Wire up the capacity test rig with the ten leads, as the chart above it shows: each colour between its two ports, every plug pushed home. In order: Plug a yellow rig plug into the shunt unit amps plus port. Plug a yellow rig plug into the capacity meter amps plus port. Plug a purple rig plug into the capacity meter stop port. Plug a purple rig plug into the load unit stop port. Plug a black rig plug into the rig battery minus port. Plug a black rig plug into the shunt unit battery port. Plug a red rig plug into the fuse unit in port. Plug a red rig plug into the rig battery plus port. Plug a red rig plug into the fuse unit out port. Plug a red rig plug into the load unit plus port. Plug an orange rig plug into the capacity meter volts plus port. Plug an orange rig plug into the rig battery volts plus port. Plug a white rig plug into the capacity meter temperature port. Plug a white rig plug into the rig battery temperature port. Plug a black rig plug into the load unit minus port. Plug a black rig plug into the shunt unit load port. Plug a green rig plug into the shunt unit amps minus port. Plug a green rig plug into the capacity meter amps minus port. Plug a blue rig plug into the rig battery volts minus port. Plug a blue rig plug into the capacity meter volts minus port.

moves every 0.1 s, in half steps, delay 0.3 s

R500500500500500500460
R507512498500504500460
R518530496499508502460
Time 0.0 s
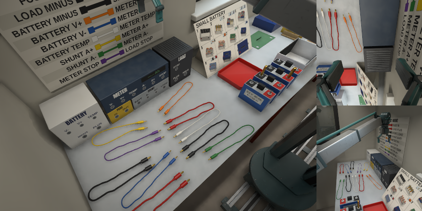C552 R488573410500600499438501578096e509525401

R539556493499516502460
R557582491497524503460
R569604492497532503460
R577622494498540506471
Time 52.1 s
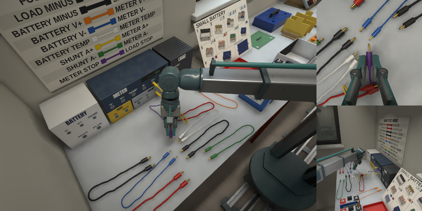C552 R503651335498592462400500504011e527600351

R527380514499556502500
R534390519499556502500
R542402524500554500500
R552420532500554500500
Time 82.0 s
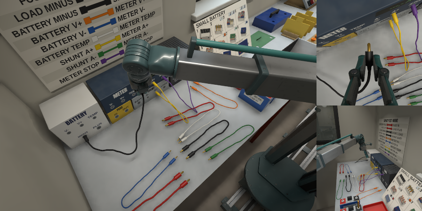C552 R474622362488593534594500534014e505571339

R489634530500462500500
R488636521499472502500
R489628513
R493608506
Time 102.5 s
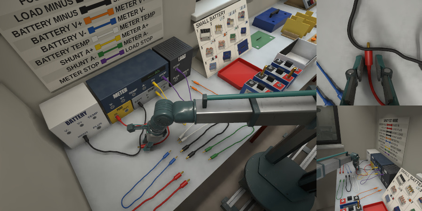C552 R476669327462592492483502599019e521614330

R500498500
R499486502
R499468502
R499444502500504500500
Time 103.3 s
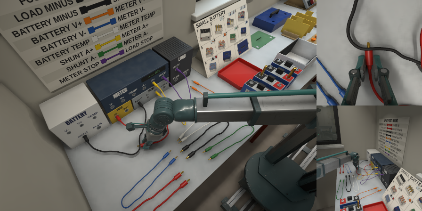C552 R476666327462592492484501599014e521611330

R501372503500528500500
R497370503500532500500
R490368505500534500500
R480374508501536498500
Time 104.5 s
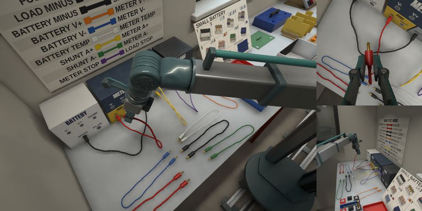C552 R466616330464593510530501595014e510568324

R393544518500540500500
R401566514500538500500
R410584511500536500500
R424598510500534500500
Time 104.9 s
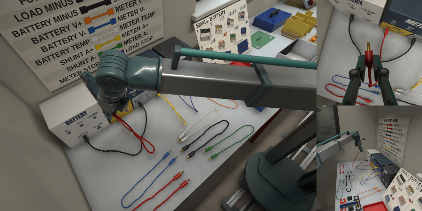C552 R449615332467593518550501586014e492566322

R436610510500532500500
R452624514500530500500
R466638517500526500500
R479640516500518500500
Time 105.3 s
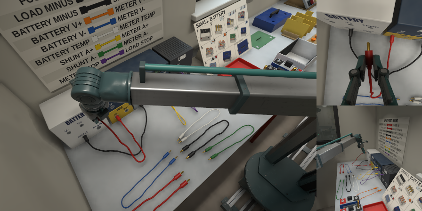C552 R435626334472593524566501575014e475575321

R487634512
R491612507
R494588504
R497554503
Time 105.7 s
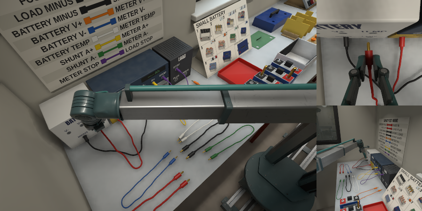C552 R428645336476593528577501564014e467593321

R499530502
hold
hold
hold
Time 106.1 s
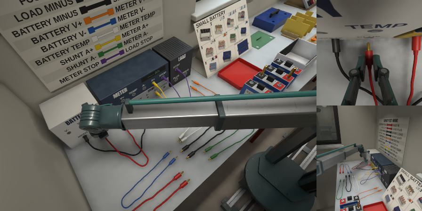C552 R427661337476593528578501563014e465607322

hold
R499500502
R498502506
R494504511
R491504512
R491504514
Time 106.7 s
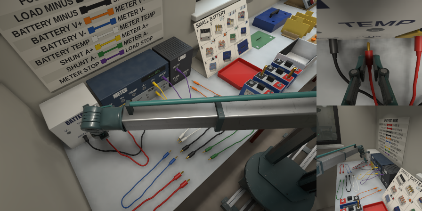C552 R427662338476593528578501563014e465608322

R491502514
R491502514
R490502515
R489504517
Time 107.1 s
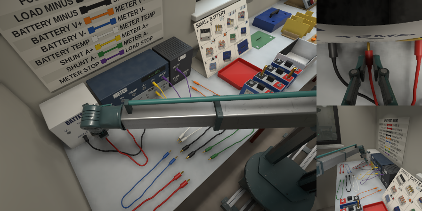C552 R426663339476593528578501563014e464608324

R488504521
R488506521
R492506521
R492506522
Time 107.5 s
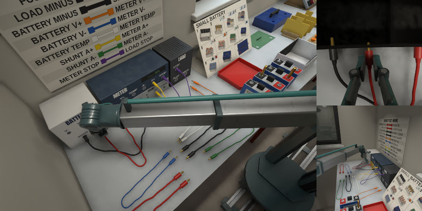C552 R425662341476593528577501563014e463608325

R490506526
R490506528
R489508530
R489508530
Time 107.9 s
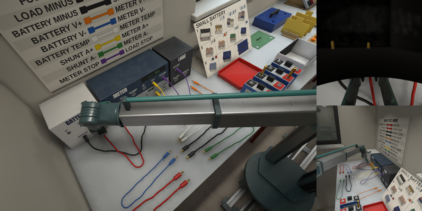C552 R424662342476593527577502564014e463608327

R487508534
R499502502500500500500
hold
hold
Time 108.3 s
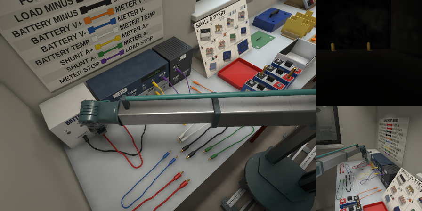C552 R423662343476593526577502564014e462608328

R498502506
hold
hold
R500500500500500500500 B500500500
hold
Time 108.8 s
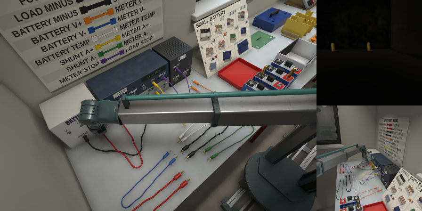C552 R423662343476594526577502564014e462608328

hold
hold
R500500500
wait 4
R500500500500500500515
R500500500500500500511
hold
hold
hold
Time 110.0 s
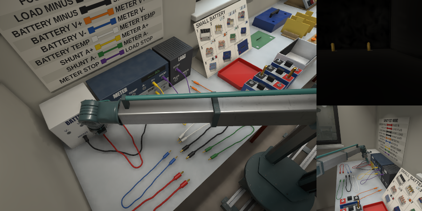C552 R423662343476594526577502564014e462608328

hold
R503488497
R508470490503500499500
R520452480503508499500
R539444470503520499500
R560448460500536500500
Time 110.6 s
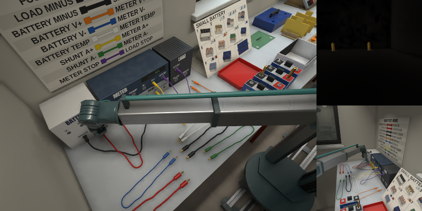C552 R423662342476594526577502564025e462608328

R574458451501546498500
R586466442501552498500
R597472436501556498500
R609478430501556498500
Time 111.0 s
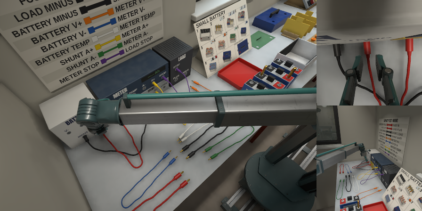C552 R428655339478593528582501558025e465601323

R619484427501556498500
R626488425501556498500
R627494422501558498500
R627498422501558498500
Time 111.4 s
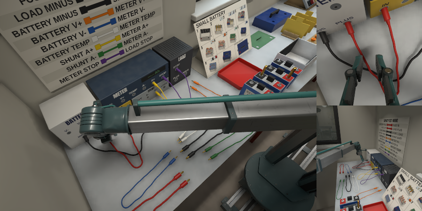C552 R441650330488594533595501533025e474597312

R627502423501558498500
R624508425499556497500
R622512424499556497500
R620516423499556497500
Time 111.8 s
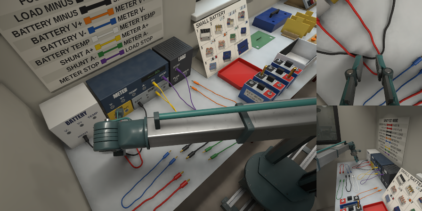C552 R460649318498593536600500503025e487595301

R620518423501558498500
R619520427501558496500
R616522428500558496500
R608528434499556497500
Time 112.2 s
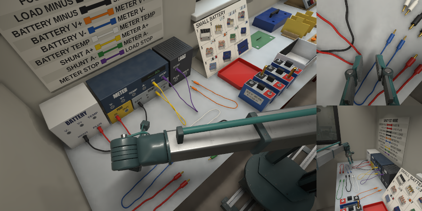C552 R479650306509594534597500474025e499597291

R598534438499556497500
R582538445501554498500
R565540456501552498500
R547534466501542498500
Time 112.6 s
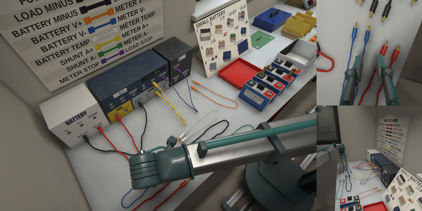C552 R496653296520593530584499446025e510600284

R529522481
hold
hold
hold
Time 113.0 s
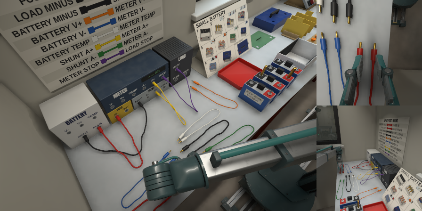C552 R508659288528593523567498426025e517605281

hold
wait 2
R512512509500502500490
R523522517
R533530525502504501500
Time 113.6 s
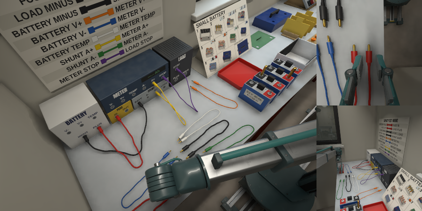C552 R509661287530593522562498422025e518606280

R536532528
R528534523
R516534514
R505528508
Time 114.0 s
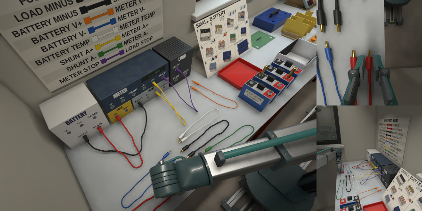C552 R512664290530593522562498421015e520608282

R501522503500500500513
hold
R502506501
hold
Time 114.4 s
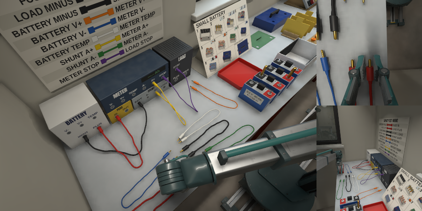C552 R515668292530593522561499421015e524612285

hold
hold
hold
hold
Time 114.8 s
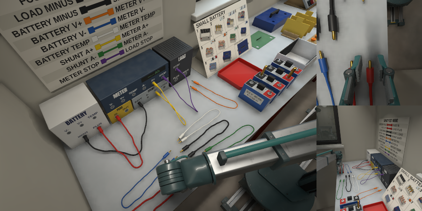C552 R515670292530593522561499421028e524614285

R499500497
hold
R500498496500500500496
R500498496
R496500494
R490500492
R483500487
R478500483
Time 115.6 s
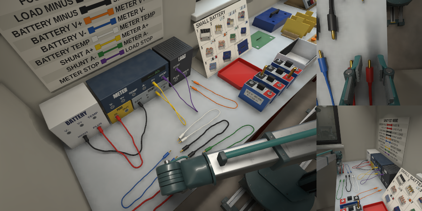C552 R515669292530593522561499421026e524614284

R474500478
R474500478
R475500480
R481500487
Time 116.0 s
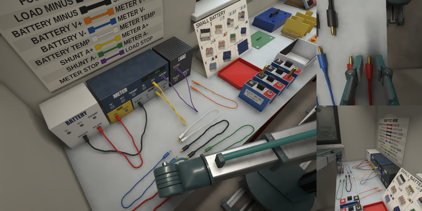C552 R513669290530593522561499421024e522614283

R490502492
R495502496
hold
hold
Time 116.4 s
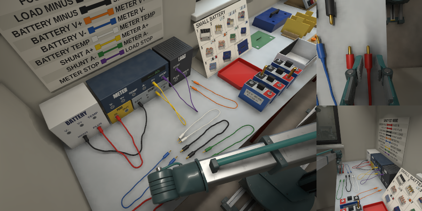C552 R510669287530593522561499421024e518614280

hold
hold
R497502501
R497502501501500498476
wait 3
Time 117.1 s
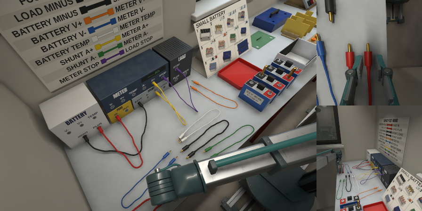C552 R509670287530593522561499421024e517614280

R500502500
hold
hold
hold
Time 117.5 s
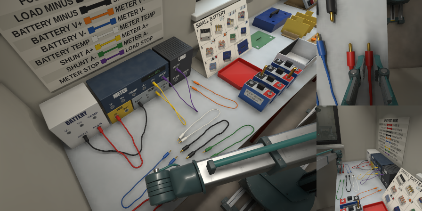C552 R509670287531593522561499421015e517614280

R500500500
R499488502
R499470502
R496444505500494500500
R493420506499488502500
R492400510500478500500
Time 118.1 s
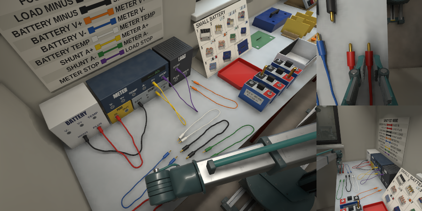C552 R508669287531593522561499421014e516614280

R491384514500470500500
R485376524500462500500
R480372537500458500500
R468376550500452500500
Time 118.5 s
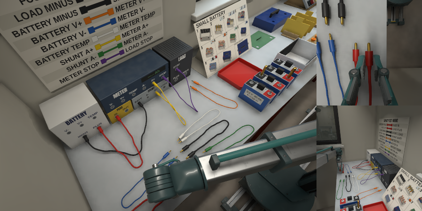C552 R508659288529593523565499424014e517605280

R459386564502450501500
R449402573502446501500
R441422583502446501500
R435440595500444500500
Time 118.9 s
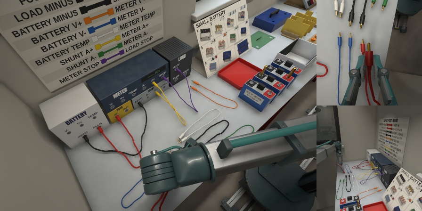C552 R505640292524593528579499439014e517588282

R427456603500444500500
R421470609499444502500
R416482612501444503500
R412490615501446503500
